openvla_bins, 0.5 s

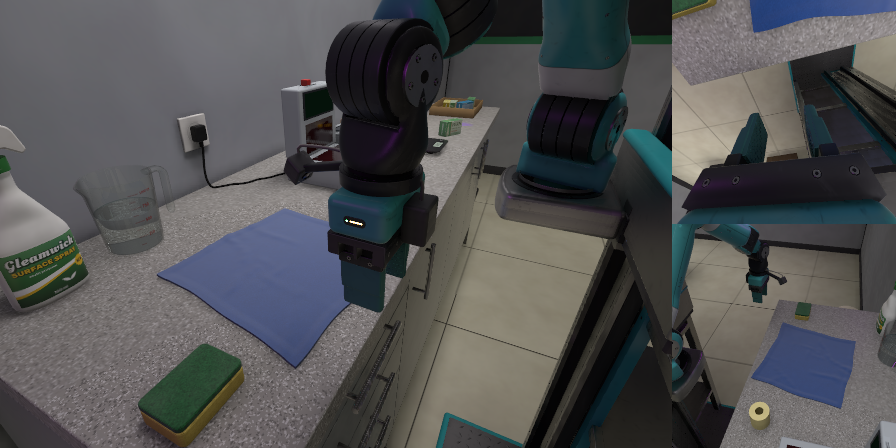R 41 53 350, 3 87 49, 50 -43 75, 48. Camera 1275, -1 -88 -47

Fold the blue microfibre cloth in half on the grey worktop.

64 172 176 132 142 133 88
